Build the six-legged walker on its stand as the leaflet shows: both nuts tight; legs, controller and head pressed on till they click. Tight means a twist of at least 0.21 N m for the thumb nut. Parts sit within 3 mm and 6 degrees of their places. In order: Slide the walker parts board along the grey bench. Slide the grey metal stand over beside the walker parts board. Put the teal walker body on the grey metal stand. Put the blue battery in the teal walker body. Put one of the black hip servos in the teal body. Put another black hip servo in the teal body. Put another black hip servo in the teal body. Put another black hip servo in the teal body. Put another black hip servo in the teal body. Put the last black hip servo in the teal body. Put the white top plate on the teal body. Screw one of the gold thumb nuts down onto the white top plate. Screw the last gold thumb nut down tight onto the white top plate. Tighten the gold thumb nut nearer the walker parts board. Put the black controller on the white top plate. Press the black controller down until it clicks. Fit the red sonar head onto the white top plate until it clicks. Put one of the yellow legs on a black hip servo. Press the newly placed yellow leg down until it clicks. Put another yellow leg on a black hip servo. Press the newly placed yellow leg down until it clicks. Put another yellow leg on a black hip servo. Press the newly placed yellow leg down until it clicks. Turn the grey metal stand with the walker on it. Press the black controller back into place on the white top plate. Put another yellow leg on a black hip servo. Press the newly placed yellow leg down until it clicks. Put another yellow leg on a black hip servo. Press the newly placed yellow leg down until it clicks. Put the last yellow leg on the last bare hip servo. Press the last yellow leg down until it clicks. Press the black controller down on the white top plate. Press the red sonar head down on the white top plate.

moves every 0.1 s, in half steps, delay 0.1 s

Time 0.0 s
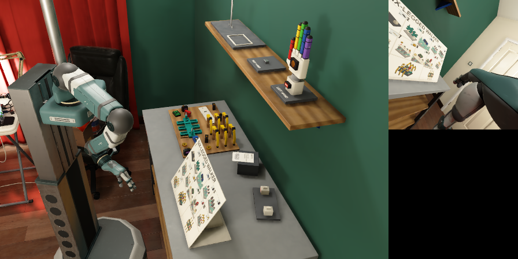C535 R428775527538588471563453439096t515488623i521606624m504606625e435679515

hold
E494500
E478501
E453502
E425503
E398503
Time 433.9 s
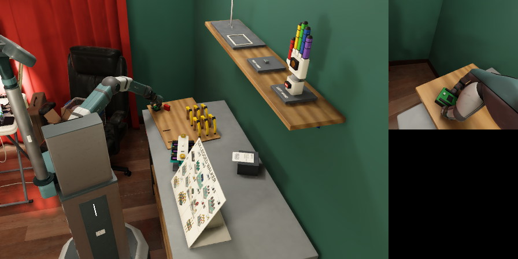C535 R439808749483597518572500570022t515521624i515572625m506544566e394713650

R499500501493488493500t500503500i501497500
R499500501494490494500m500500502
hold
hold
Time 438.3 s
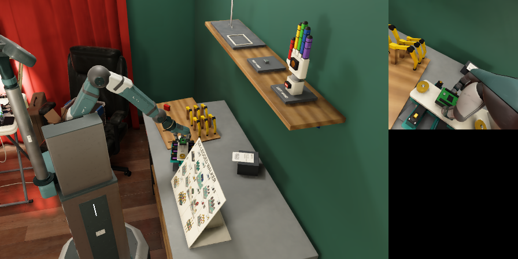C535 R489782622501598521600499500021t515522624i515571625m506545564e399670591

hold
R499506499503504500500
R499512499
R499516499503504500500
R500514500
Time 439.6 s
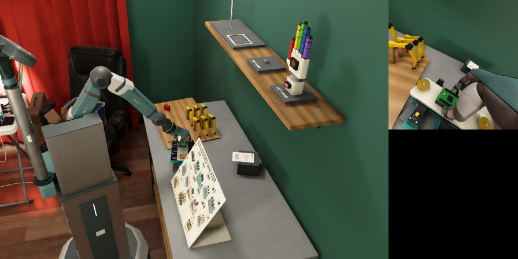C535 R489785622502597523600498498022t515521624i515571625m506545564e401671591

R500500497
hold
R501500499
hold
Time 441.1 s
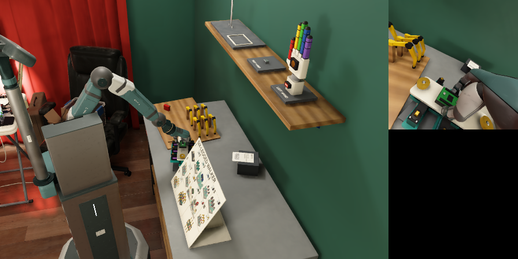C535 R489787621503597523600498497023t515520624i515571626m506545564e402672591

Rt500496500i500504500
Rt500494500i500507500m500499503
R500504500t500493501m500499506
Rt500498501m500500506
Ri500501500m500500506
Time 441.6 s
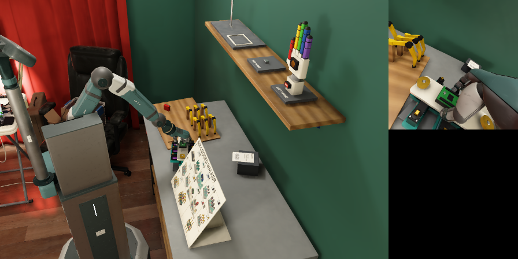C535 R489787621502597523600498497031t515515624i515578626m506544567e402672591

R500490500t500502500m500500505
R500474500
R500466500497496500500t500506500i500495500m500500502
R499470501492490500500
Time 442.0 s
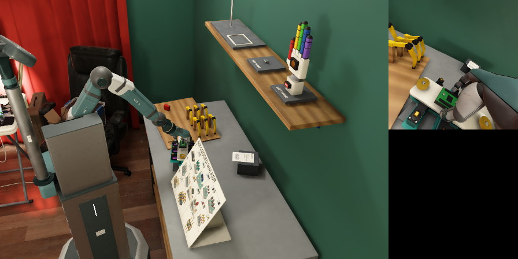C535 R489785621502597523600498497031t515515625i515579626m506543573e400671591

R499480501487484499500t500505500i500494500
R499490501484480499500t500505500i500494500
R499494504482476499500t500505500i500494500
R499496504482476499500t500505500i500494500
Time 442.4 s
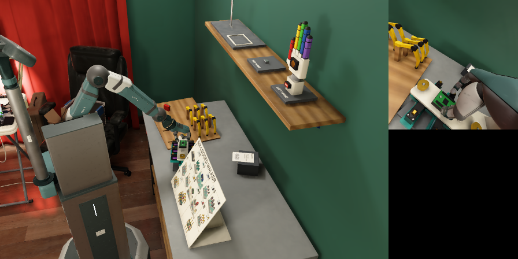C535 R489780621501599514600498508022t515521625i515572626m506543574e398669591

R497498503484478499500t500506500i500494500
R497502503486482500500t500506500i500494500
R499502501490486502500t499506500i500494500
Rt499506500i500493500
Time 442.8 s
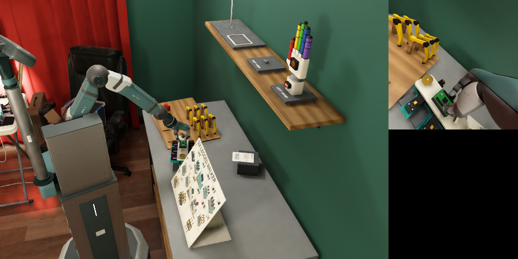C535 R488780621500600502597499525011t516528625i515565626m506543574e398669591

R500508500t500506500i501493500
R500518500t500506500i501493500
R500524500t500506499i501493499
R500520500t500506499i501494499
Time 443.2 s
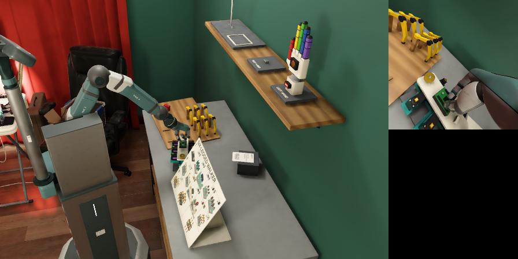C535 R488782621500600500596500527000t515535625i516557626m506543574e399670592

R501526501t500508499
R504532501i500498500
R503540500t501505499
R503546500t501509497i501495498m500500499
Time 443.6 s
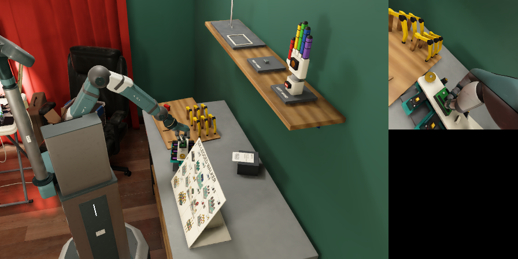C535 R488782622500600500596500527000t514536626i517551625m506543574e400671592

R501550499t502514496i502490497m500500497
R503550500t502518494i502488495
Rm500500497
Rm500500497
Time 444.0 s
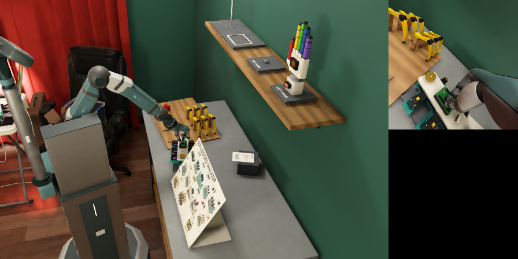C535 R488783621499600500596500527000t515537625i517547624m506544572e400671592

Rt502516494m500500497
Ri502492496m500500497
Rm500500497
R503540500t502515495m500500497
R504526501i501493497m500500497
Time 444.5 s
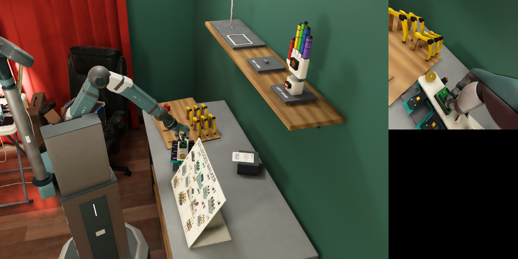C535 R488783621499600500596501527000t515537624i519547624m506544567e400671592

R504510501500500497500m500500497
R504492501t501514495m500501498
R504470504500498497500t501511496i500495498m500501500
R500452511t500496499i499507501m500500504
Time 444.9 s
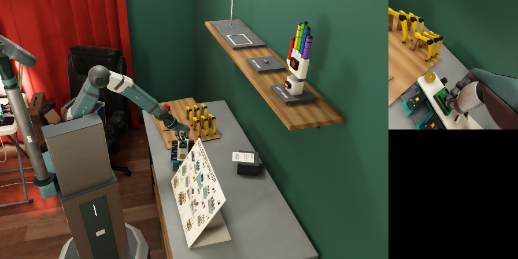C535 R488781621499600500596501528000t514539624i519548624m506544563e399671592

R491458535501494499500t500481500i498523502m500498508
R484486571501486499500t500477501i498528502m500499508
R479510596500482500500t500482501i497521501m500500506
R476516608501480501500t500492500i498509499m500501504
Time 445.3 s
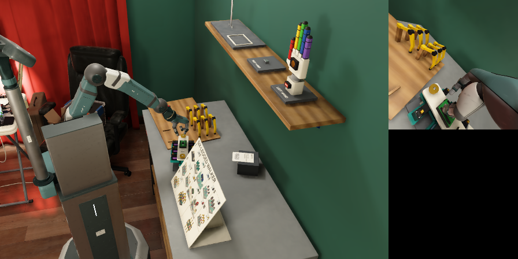C535 R486775632500600500594500535021t514522624i517572627m506543572e395668593

R475514609503480500500
R475514609503480500500t501500500i499500499
R475514612503482500500
R473516611501482501500t501501500i500499500
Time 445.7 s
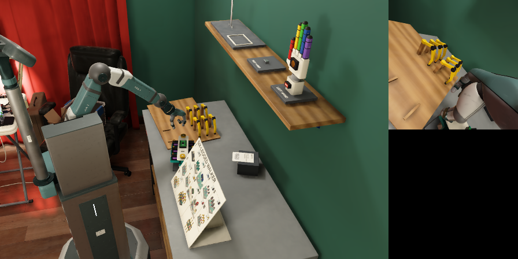C535 R481778654499600501588500548028t515517624i515576626m506544574e397671601

R473516611501482501500t500501500i500499500
R475514609503484500500t500501500
R473514611503484500500t500502500i500499500
R473514611503484500500
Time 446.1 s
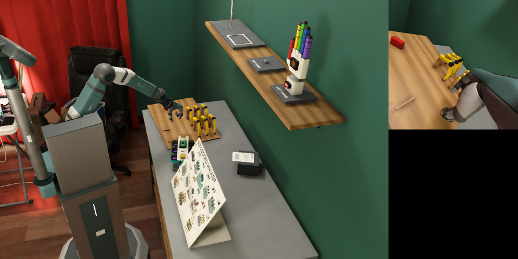C535 R476782677498600502581500559026t515518624i515575625m506544574e399677611

R473514611503484500500
R475514609503484500500
R475514609503486500500
R473514608501486501500
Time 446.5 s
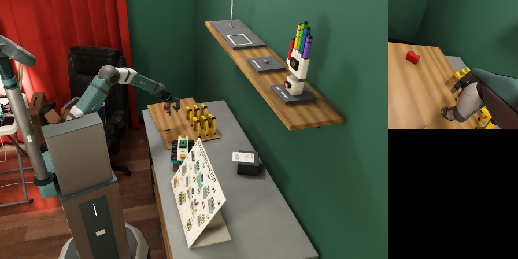C535 R471784701498600502573500568025t515520624i515575625m506544574e401684622

R473514608501488501500
R475514609503488500500
R475516609503488500500
R475516606503488500500
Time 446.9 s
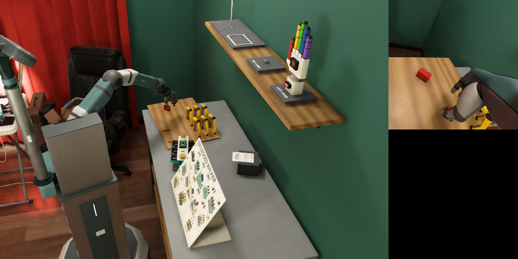C535 R466787723497600502567501575025t515520624i515574625m506544574e401696634

R476514599503490500500
R479510588503492500500
R484516565503494500500
R492526534
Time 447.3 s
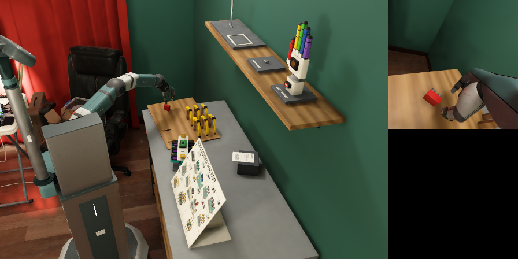C535 R461790743496600503561500579025t515520624i515574625m506544574e401713645

R496524513
R499512504
hold
hold
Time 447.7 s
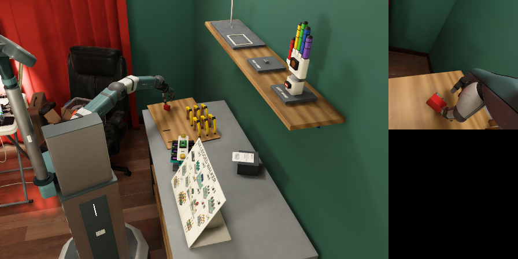C535 R461794746496600503561500580025t515520624i515574625m506544574e401720648

hold
hold
R500512500
R499526499
R499532499499498499500
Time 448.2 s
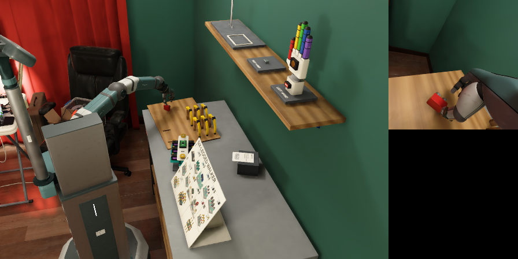C535 R461796746496600503561500580025t515520624i515574625m506544574e401720648

R497532500
R499528501500500500500
R500524500
R501512499
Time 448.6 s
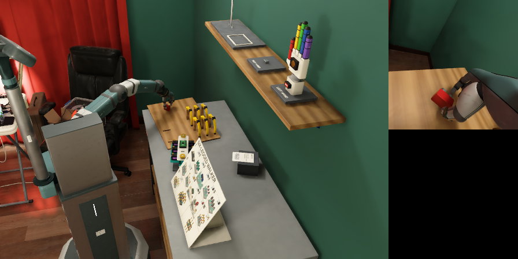C535 R460803746496600503560500580025t515520624i515574625m506544574e402724649

hold
R500500500
Rt500504500i500495500
hold
Ri500495500
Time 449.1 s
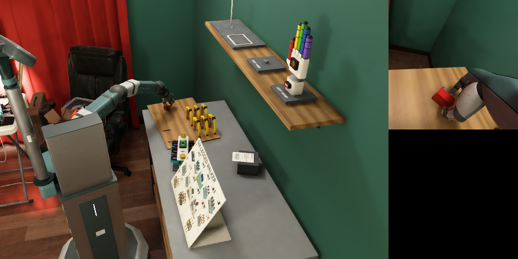C535 R461804746496600503560500580023t515520624i515573626m506544574e402724649

Rt500503500i500495500
Rt500503500i500495500
Rt500503500i500495500
Rt500503500i500495500
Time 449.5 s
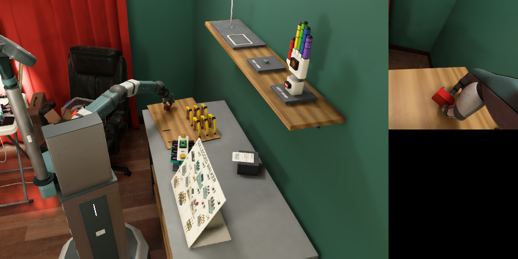C535 R461804746496600503560500580016t515524624i516567626m507544574e402724649

Rt500504500i500494500
Ri500495499
Rt501513497i502486495m500500497
Rt502522493i504478491
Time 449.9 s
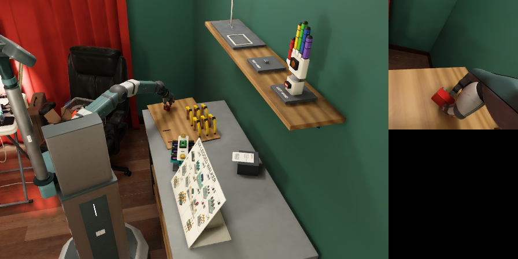C535 R461804746496600503560500580013t515526625i515563626m507544574e402724649

Rt502526491i504476490m500500497
Rt502527491i504476490m500500497
Rm500500497
Rm500500497
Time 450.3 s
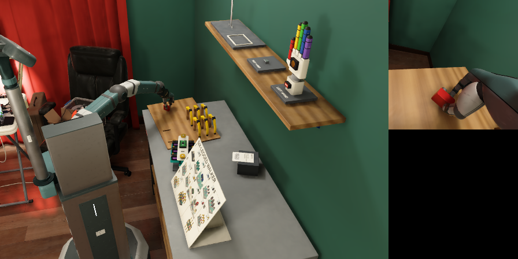C535 R461804746496600503560500580011t515527624i515562625m507544570e402724649

Rm500500497
hold
Rt502523493i503478492m500500497
R500500500497494497500t501517495i502484495m500500497
R499500501496488493500t501513497i502488497m500500497
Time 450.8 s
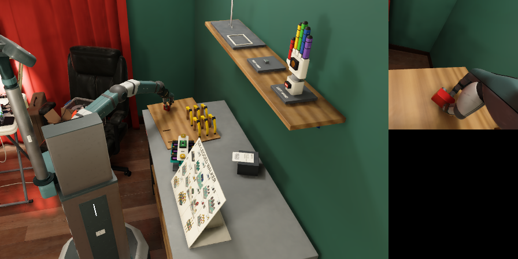C535 R461804746496600503560500580011t515527624i515562625m507544567e402724649

R496500501494482489500t501510498i502490497m500501497
R496500501491478486500t500507498i501492497
R497500500490474485500t501506499i501493498m500501500
R499502501490472482500t501505499i501495499m500500502
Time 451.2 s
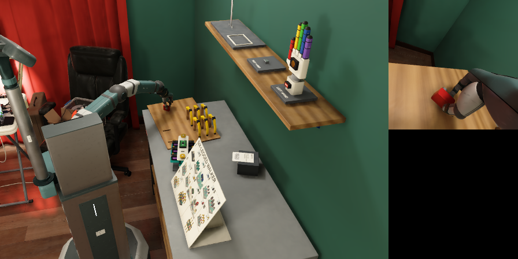C535 R460804746504600498550500587012t515527624i515563626m507545563e402725649

R496500501491472480500i501496499m500499503
R494502500493470479500t500504499m500499503
R494502500494470477500i500496499m500499503
R494502500494472477500t499503499m500500503
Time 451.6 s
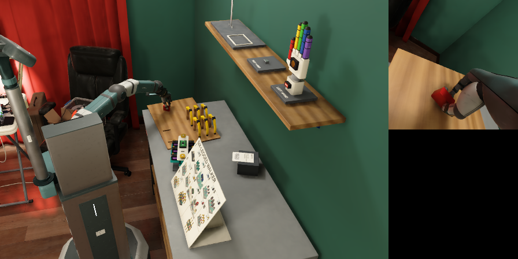C535 R460804746519598494530500595013t516526624i516563626m507544565e401724650

R494502500497472477500m499500503
R496502499495474476500
R496502499497474475500t500503500m500500502
R496502499500474475500i500497500
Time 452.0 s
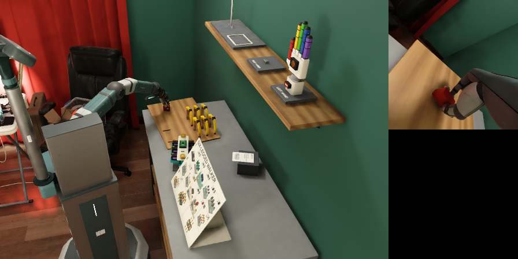C535 R460804746536593497510500600013t515526624i515564626m506544569e399720649

R494502497501476473500
R496502496501478473500m500500501
R497504497501480476500
R496504499503484477500i501496499
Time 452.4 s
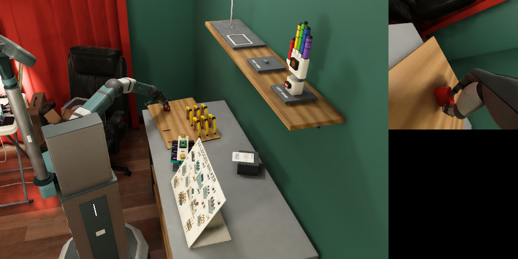C535 R460804746554584505491500600013t515526625i515564626m507544570e398715649

R496504499503488483500
R499502499501492487500
hold
hold
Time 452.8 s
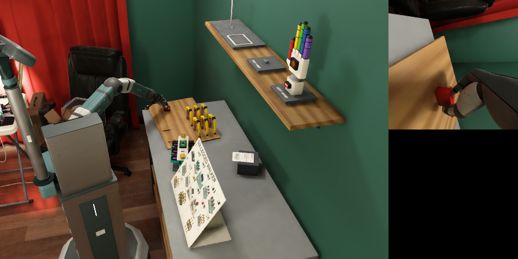C535 R459804746564576512482500598013t515526625i515564626m507544571e397713648

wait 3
Rt500501500i500499500
Rt500501500i500500501
Rt500498500i500502500
Rt500496500i500504499
Rt500493500i500509499m500500501
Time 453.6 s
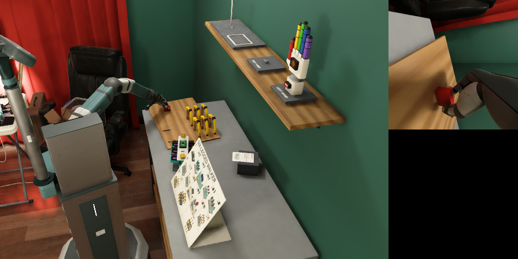C535 R460804746564575512481500598014t515525625i515565627m507544571e397713648

Rt501496499i500507499m500500502
Rt501500500
Rt500502500i499500500m500500502
R500492500t500502500i500499500
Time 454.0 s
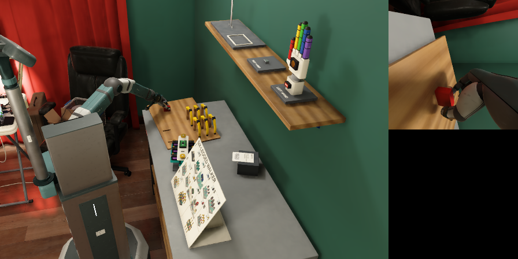C535 R460804746564575512482500598023t515520624i516572625m507544572e397714648

R500476500i500499500m500500502
R499458499t500489500i500511500
R499444499i500512500
R508448491501506504500
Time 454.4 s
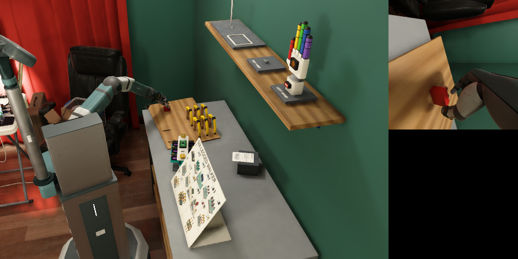C535 R460799746564575512481500598024t515520625i515574626m507544574e396710647

R527466476502514513500
R538484464504522518500
R543492458506526520500
R543496458506526520500
